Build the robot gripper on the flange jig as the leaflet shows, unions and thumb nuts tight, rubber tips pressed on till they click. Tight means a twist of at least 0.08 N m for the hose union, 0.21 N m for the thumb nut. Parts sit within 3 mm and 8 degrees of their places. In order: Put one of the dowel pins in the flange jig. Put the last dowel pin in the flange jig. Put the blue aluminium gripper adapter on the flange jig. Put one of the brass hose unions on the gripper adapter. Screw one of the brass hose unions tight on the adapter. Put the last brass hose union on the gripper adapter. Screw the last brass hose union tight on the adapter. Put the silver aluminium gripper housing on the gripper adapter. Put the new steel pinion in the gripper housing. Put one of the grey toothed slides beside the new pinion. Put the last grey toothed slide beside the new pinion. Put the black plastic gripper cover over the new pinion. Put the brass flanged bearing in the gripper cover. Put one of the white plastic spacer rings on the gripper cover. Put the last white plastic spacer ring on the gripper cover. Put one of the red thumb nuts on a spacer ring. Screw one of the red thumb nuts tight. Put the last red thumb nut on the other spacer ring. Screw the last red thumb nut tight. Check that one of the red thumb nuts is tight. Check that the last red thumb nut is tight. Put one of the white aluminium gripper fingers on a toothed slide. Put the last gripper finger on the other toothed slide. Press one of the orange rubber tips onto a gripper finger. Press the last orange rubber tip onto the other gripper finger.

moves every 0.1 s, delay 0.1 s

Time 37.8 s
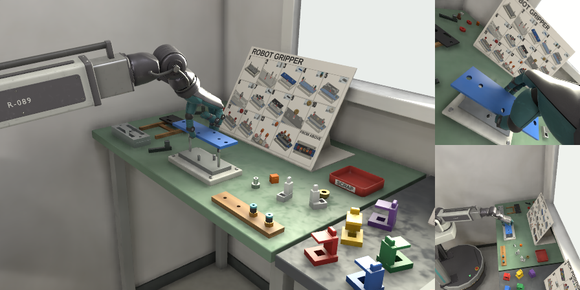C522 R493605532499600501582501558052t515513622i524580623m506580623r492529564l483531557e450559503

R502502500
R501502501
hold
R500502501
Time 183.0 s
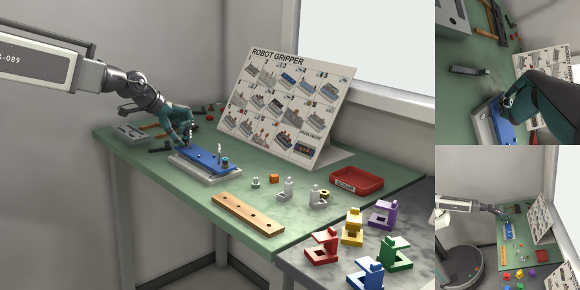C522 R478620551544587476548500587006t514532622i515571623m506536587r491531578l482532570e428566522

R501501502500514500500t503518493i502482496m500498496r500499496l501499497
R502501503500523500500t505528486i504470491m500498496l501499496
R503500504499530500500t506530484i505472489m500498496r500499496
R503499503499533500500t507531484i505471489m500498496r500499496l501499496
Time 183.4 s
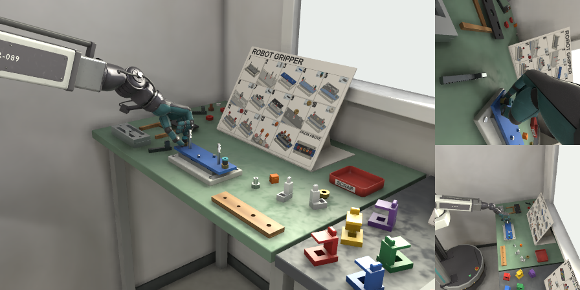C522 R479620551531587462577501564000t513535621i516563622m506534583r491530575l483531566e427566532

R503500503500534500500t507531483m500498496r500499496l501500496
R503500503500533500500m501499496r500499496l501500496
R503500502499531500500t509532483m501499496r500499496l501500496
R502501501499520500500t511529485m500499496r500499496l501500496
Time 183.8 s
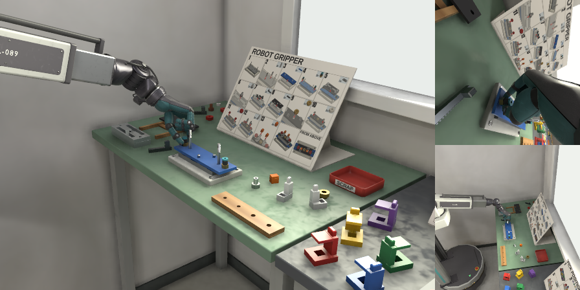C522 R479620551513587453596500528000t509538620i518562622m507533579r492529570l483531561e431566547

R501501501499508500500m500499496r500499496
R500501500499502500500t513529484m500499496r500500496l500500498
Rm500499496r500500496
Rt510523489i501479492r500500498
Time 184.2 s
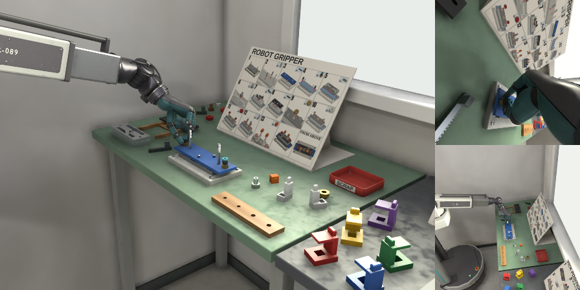C522 R479620551510587451598500521000t509538620i518562622m507532574r492529566l483531557e431567549

Rt504508497i500493498m500500501r500500501
Rt500499500i501500500m500501503
Ri501500500
Rt501499500i501500500l500500501
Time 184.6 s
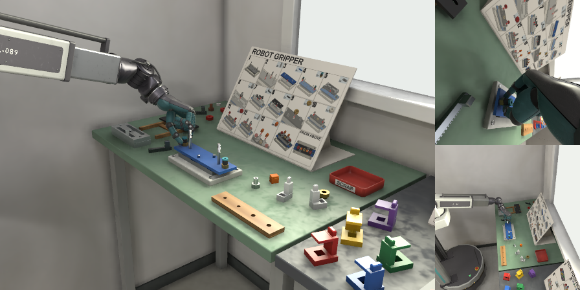C522 R479620551510587451598500521000t508536620i518564622m507533576r492528567l483531557e431567549

Rt501499500i501500500
Rt501497500i501502500
Rt503492501i499507501m500501503r500500503l500500504
Rt505490501i498511501m500502507r500502505l500500505
Rt505492501i498513500m500502508r500502505l500499507
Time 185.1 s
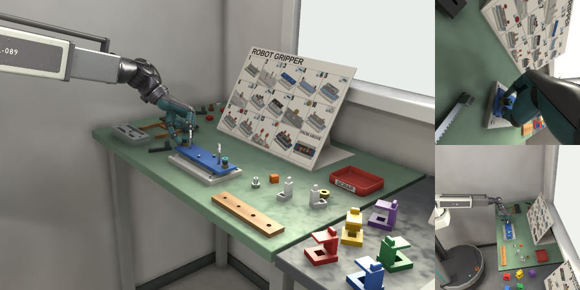C522 R478620551510587451598500520008t511529621i517570623m507534579r492529571l483531561e431567549

Ri497511500m500502506r500502506l499501508
Ri497508499m499502504
Rt501500501i499499500r499501503
Ri500494500l500501502
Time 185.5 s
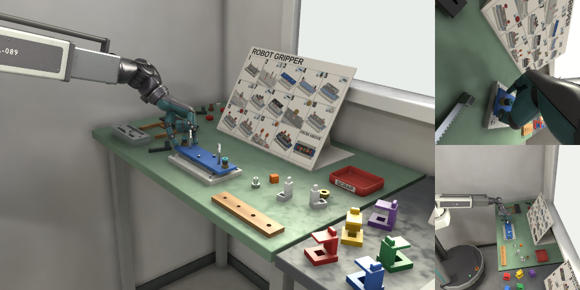C522 R479620551510587451598500520019t514525622i514581623m506536586r492531577l482531568e431567549

Rt501500500i501493500m500500501r500500501l500501502
Ri500495500l500501502
Rt502500500i500496500
Ri500497500
Ri500497500
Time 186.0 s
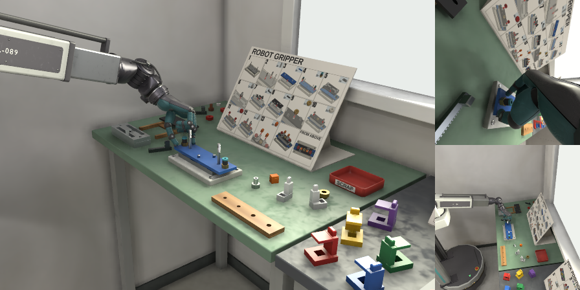C522 R479620551510587451598500520014t514525622i515572623m506536587r492531578l482532570e431567549

hold
hold
R503500503502509499500
R506499505504518497500t502500500
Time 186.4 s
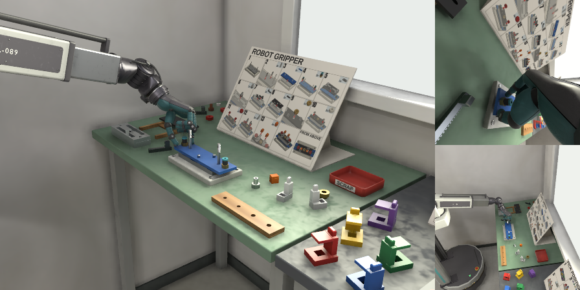C522 R479620552508587452599500515014t514525622i515571623m506536587r492531578l482532570e432567551

R507499506505521497500
R507500504504520497500
R504500503502513498500t499500500
hold
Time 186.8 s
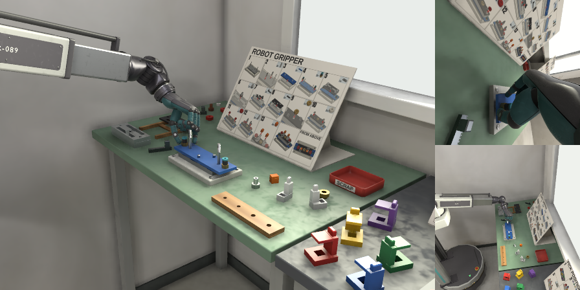C522 R481620554499590456599495489014t516525622i515571623m506536587r492531578l482532570e438567558

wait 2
R501500500
hold
R501500499
R501500499
hold
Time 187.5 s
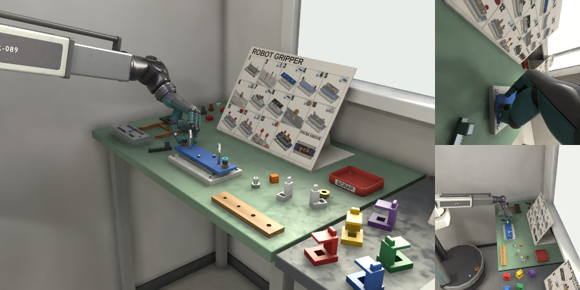C522 R481620554499590456599495488013t515525622i515571623m506536587r492531578l482532570e438567558

hold
R502500499501501500500
R503501498
R504501498500501500500
R505501499
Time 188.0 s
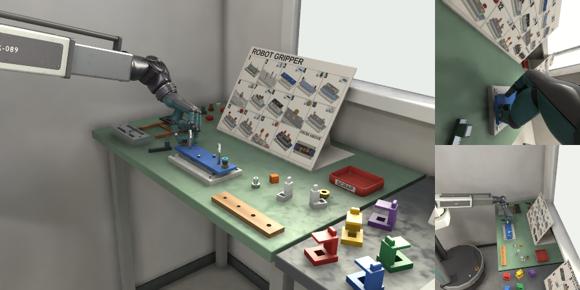C522 R482620553499590456599495487014t515524622i515571623m506536587r492531578l482532570e439567557

R507501499
R507501499
R506500500t500504499
R506500500t500507499
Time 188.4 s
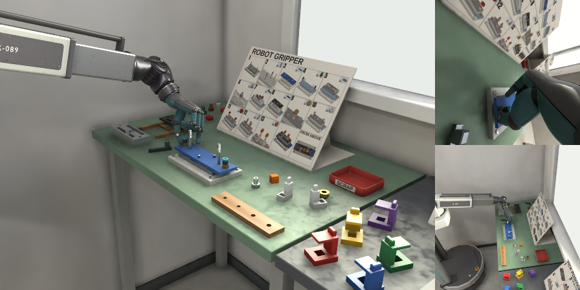C522 R484620553498590456599495487020t515519623i515571623m506536587r492531578l482532570e441567557

R505501499t501509499
Rt501512498
Rt501514498
Rt501516498
Rt501517497
R504501499t501518497
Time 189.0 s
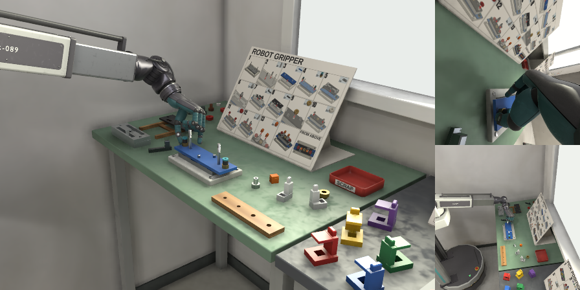C522 R484620553498590456599495487021t515517623i515571623m506536587r492531578l482532570e441567557

R506501498t501519496
R507501498t501521496
R507501498t501523495
R506501498t500524494
Rt499526494
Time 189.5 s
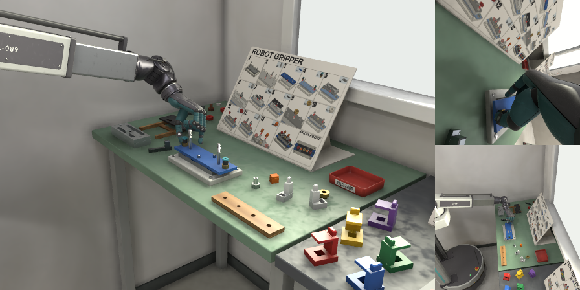C522 R485619553498590456599496486022t517516623i515571623m506536587r492531578l482532570e442567558

Rt499527493
Rt499528492
Rt499530492
R502501498t499531491
R499501498t498531491
R496502498t497529490
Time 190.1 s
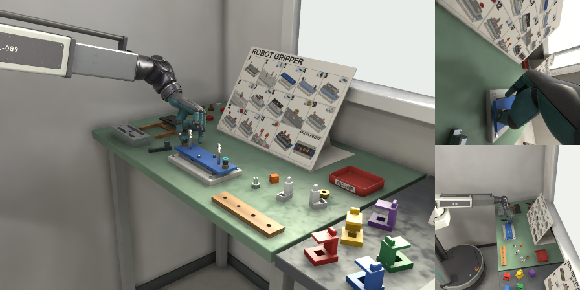C522 R484619553498590456599496486015t518523622i515571623m506536587r492531578l482532570e441567558

R495501498
R495500498t496524491
R496498498
R497493498t495517493
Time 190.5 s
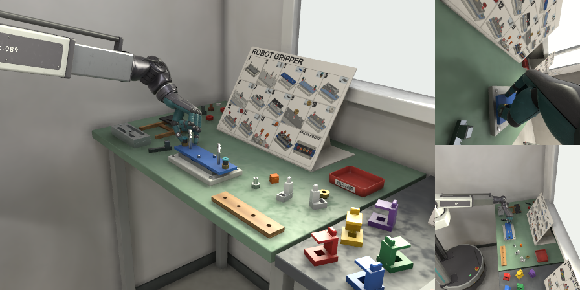C522 R481620553498590456599495486004t518534620i515571623m506536587r492531578l482532570e438567558

R499489497t494513495
R501487498t493509496
R502487498t493506497
R503488498t492503498
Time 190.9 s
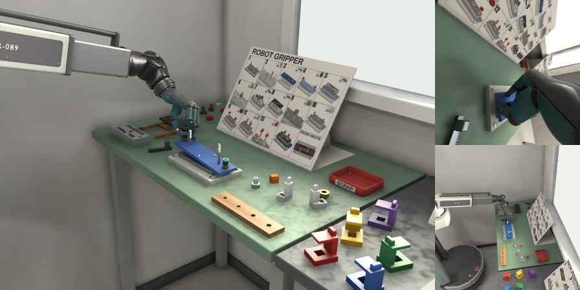C522 R480615553498590456599495487001t516537619i515571623m506536587r492531578l482532570e437563557

R503489498t494501499
R502493499t496498500
Rt497497501
Rt499495502
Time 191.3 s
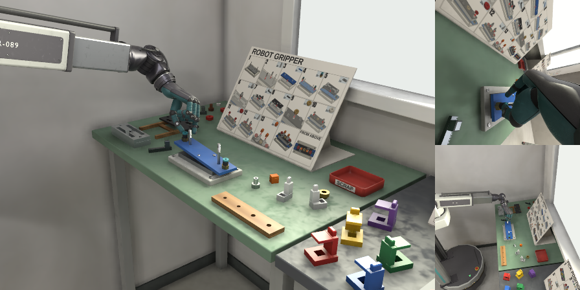C522 R481612553499590456599495487004t510534619i515571623m506536587r492531578l482532570e437561557

Rt500494502
Rt502494502
Rt504494502
Rt504495501
R500501501
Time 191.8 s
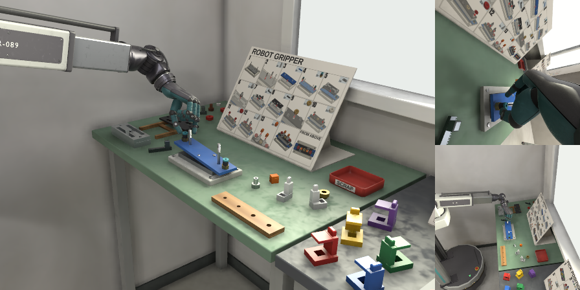C522 R481612553499590456599495487011t513527622i515571623m506536587r492531578l482532570e437561557

R500503501
R500505501
R500507501
R500507501
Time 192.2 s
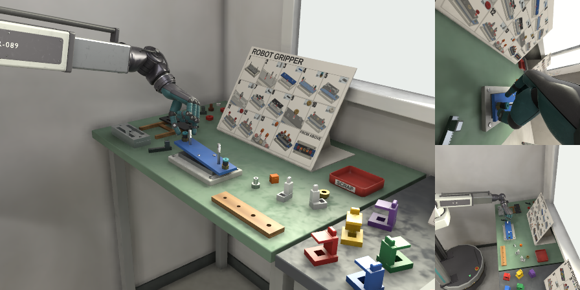C522 R480613553499590456599495487014t515525622i515571623m506536587r492531578l482532570e437562557

R500506501
R500504501
hold
hold
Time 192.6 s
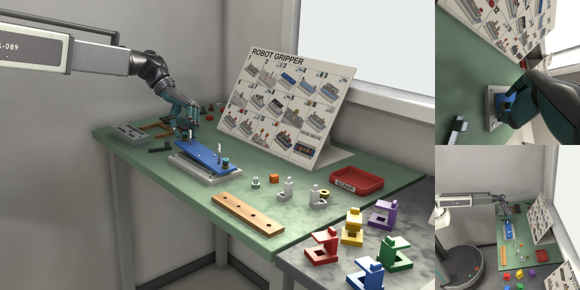C522 R480616554499590456599495487014t515525622i515571623m506536587r492531578l482532570e437564558

hold
Rt500498500i500502500
Rt500496500i500503500
Rt500497500i500503500
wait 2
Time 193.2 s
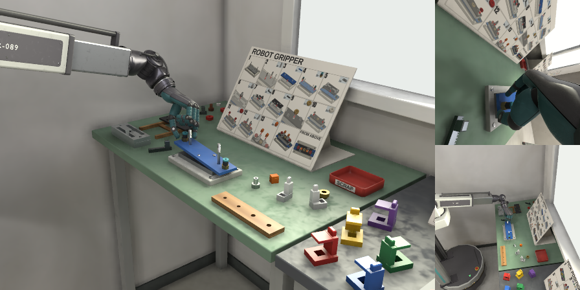C522 R480616554499590456599495487018t515521622i515573623m506536587r492531578l482532570e437564558

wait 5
R499504499
R498507498
R498508499
R499508500
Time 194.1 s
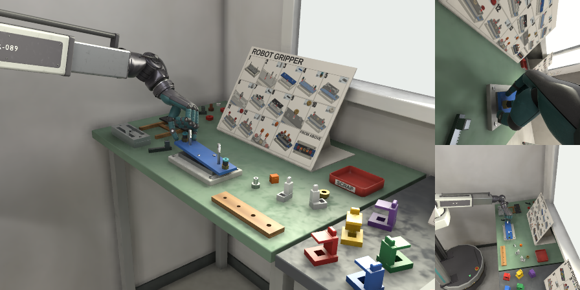C522 R479618553499590456599495487018t515521622i515574623m506536587r492531578l482532570e436566557

R500507500
R500506501
R501505501
R501504500
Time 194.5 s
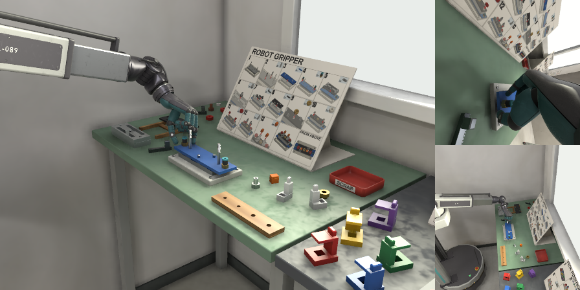C522 R479620553499590456599495487018t515521622i515573623m506536587r492531578l482532570e436568558

hold
Ri500501500
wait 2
R500501499i500502500
R500499499t500496500i500505500
R501497499i500506500
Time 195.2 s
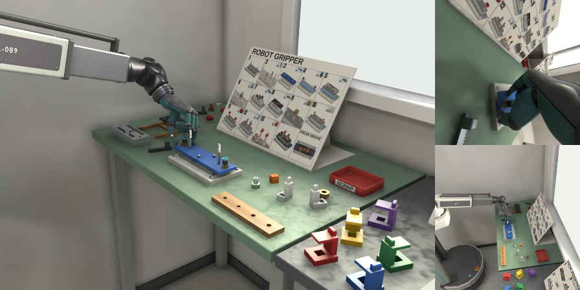C522 R479620553499590456599495487022t515519622i515576623m506536587r492531578l482532570e436568557

R501495500i500504500
R501494500i500501500
R501495500i500499500
R501497500
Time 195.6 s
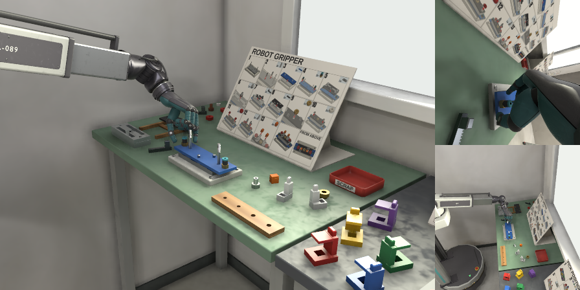C522 R479618553499590456599495487025t514517622i515578623m506536587r492531578l482532570e436566557

hold
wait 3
Rt500497501i501504500m500502504
Rt500489502i501512499m499512519
Rt501481501i504520497m498539533
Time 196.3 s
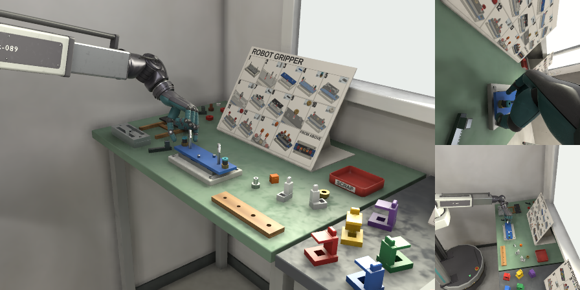C522 R479618553499590456599495487033t514513623i516583623m505540594r492531578l482532570e436566557

Rt501479499i507520496m499559529
Rt500484498i506514497m501549516
Ri504506499m501548511
Rm502553507
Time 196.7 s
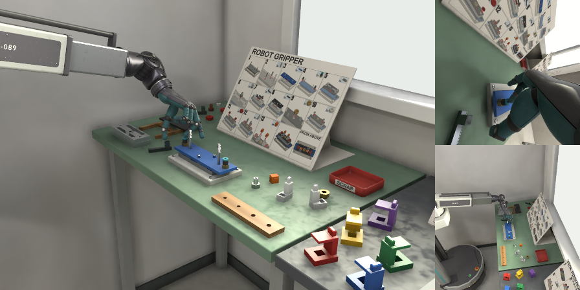C522 R478616554499590456599494487075t515492622i523603619m505559616r492531578l482532570e435565558

Ri501500500m502559503
R506507499m503565500
Rm503571497
Rm503575494
Rm503576493 B501498500
B502497500
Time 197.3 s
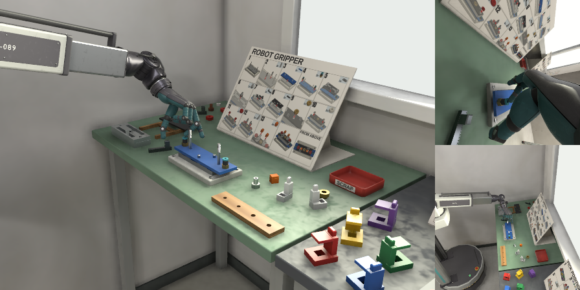C522 R478616553499590456599494486076t515491622i524603619m505559616r492531578l482532570e436565558

hold
hold
hold
R501501500500500500500
